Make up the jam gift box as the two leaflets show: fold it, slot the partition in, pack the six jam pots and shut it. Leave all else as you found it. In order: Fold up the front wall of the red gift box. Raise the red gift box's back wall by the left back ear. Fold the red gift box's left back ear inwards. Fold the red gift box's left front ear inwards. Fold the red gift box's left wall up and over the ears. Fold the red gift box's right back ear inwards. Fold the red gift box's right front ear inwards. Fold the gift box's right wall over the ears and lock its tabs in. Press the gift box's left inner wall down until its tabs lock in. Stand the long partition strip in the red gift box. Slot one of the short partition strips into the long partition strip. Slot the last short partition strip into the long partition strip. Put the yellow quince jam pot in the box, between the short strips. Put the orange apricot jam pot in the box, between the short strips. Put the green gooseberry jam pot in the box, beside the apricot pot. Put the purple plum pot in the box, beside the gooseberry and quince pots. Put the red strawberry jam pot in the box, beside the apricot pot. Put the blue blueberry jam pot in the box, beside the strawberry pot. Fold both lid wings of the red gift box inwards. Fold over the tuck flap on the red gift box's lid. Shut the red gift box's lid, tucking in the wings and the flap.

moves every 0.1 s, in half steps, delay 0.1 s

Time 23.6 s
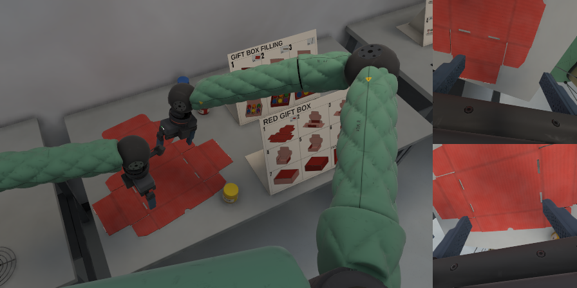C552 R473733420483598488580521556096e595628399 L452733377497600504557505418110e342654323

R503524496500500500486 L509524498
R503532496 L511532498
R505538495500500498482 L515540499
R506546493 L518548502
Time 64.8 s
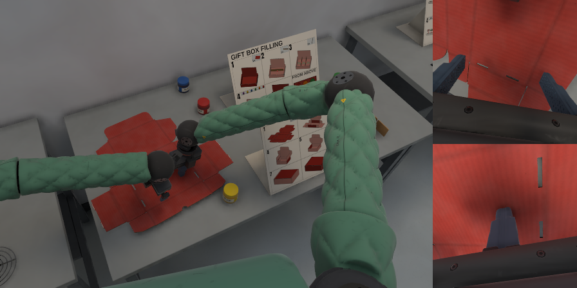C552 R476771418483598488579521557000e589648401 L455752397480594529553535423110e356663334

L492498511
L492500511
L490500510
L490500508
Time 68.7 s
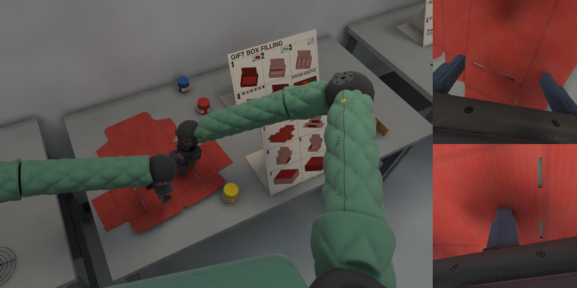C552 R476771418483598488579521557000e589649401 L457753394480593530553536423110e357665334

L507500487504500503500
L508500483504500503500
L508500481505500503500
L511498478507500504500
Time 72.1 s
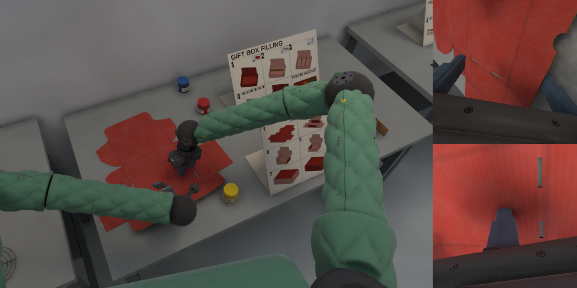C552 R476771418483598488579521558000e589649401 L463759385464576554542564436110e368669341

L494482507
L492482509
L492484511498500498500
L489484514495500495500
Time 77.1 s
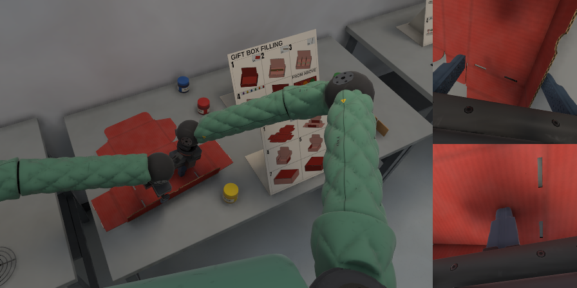C552 R476771418483598488579521558000e589649401 L456754396481594529552535422110e356663334

L491496512
L489496514
L488498516e502494502
L486500518
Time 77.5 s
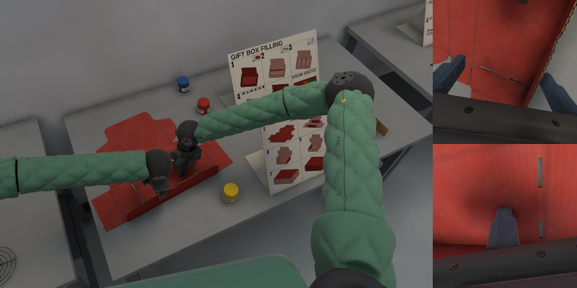C552 R476771418483598488579521558000e589649401 L454753399481594529552534422110e356662334

L486500516
L486502516
L486504516
L487506514
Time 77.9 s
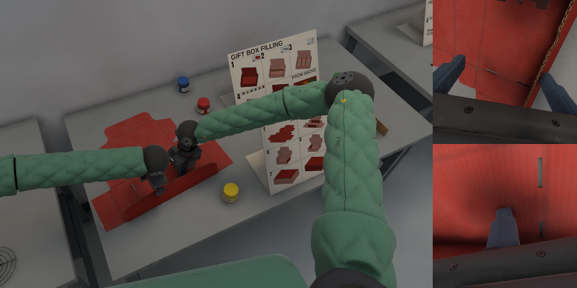C552 R476771418483598488579521558000e589649401 L452754403481594529552534422110e355662334

L487506512
L489508512
L490508510
L490506508
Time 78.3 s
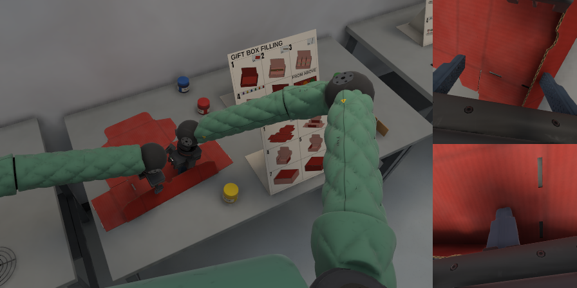C552 R476771418483598488579521558000e589649401 L450755405482594529552534422110e355662334

L492506507
hold
L496500501
hold
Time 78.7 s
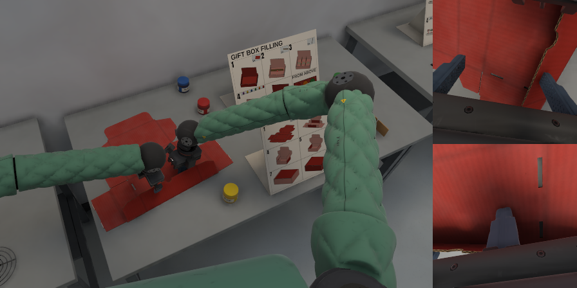C552 R476771418483598488579521558000e589649401 L449756406482594528552534422110e355663334

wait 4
L498496498
L502494492
L504490489
L507490485
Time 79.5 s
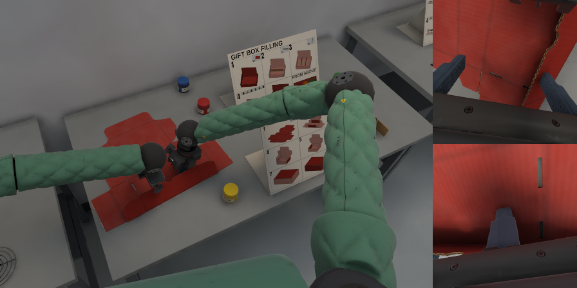C552 R476771418483598488579521558000e589649401 L450755405482594529552534422110e355662334

L510490484
L512492480
L512494480
L510494480e507498506
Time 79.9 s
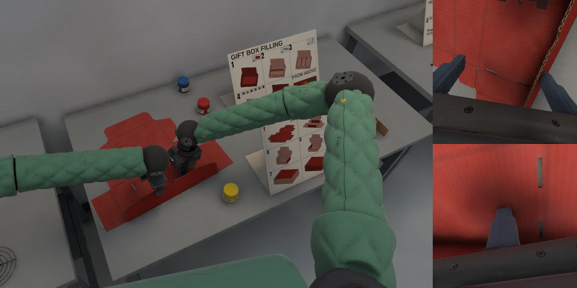C552 R476771418483598488579521558000e589649401 L453753401481594529552535422110e355662334

L510496480
L513496478
L510496480
L510494482
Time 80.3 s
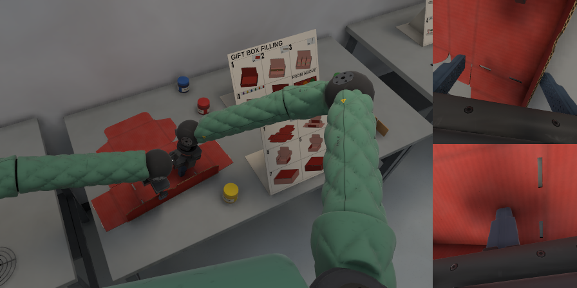C552 R476771418483598488579521558000e589648401 L455752397481594529552535422110e356662334

L508494483
L507494487
hold
L501498496
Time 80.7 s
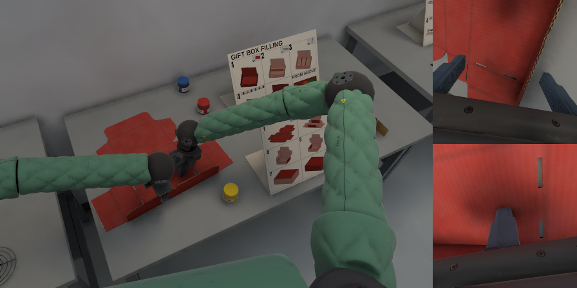C552 R476771418483598488579521558000e589648401 L457752395481594529552535422110e356662334

L498498498
hold
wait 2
L498490498
R504536489 L498480498
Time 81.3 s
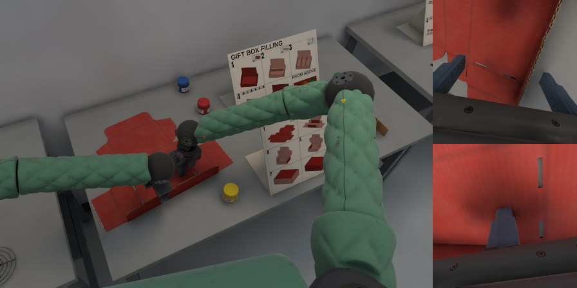C552 R476771418483598488579521558000e589648401 L457751395481594529552535422110e356662334

R504534489 L498470498
R504532489 L496464497
R505528487 L493462496496496497500
R507524487 L486466499491492494500e488484491
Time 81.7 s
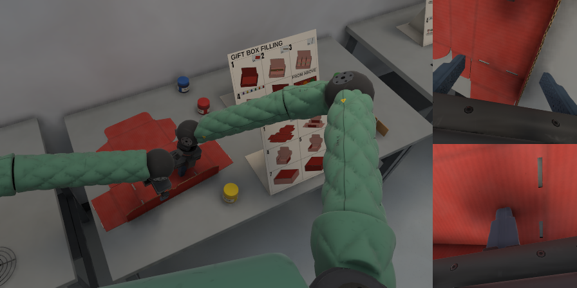C552 R476771418483598488579521558000e589648401 L456745394481594529552534422110e354658334

R507520485 L475474511486488489500
R508516483 L464480525483484484500
R508514481500500498500 L458486534481482484500
R508514481500502498500 L454484541483482484500
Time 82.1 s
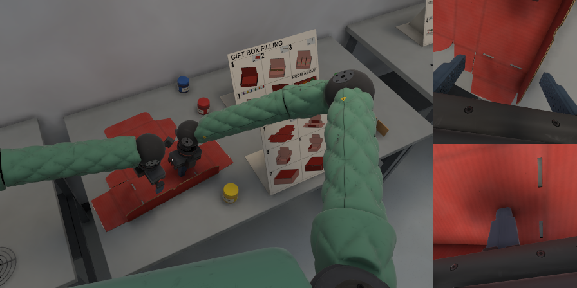C552 R477771418483598488579521558000e590647401 L450740399488598516563520425110e349657330

R508514481500502498500 L451488547484484486500
R508514479502502498500 L449494547484484487500e495508495
R508514479502502498500 L447498546486482487500
R508514481502502498500 L445500546490478490500
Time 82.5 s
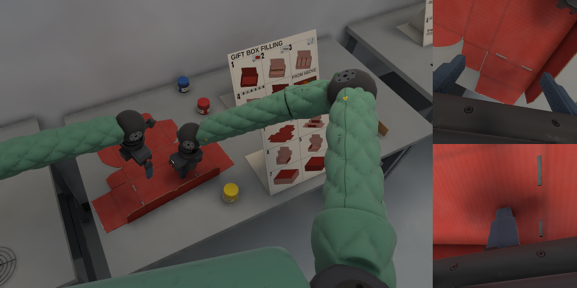C552 R478771416483598492580519557000e591647400 L440739409497600503573504432110e347658327

R506514483502502498500 L443506545495476495500
R506514481502502498500 L441514545498474498500
R504514480502502498500 L444520541500476498500
R504514480502504498500 L442522541500476500500e509516506
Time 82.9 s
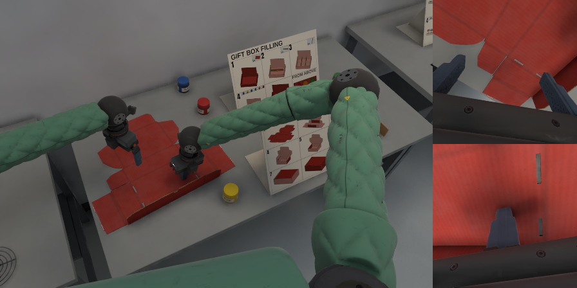C552 R479771414483598495581517557000e592646400 L428741419501600499584498446110e346661326

R504514480 L444524541500476500500
R506514481502502498500 L446526542502476498500
R506514483 L447534540500474498500
R506514483502502500500 L447540536500474500500
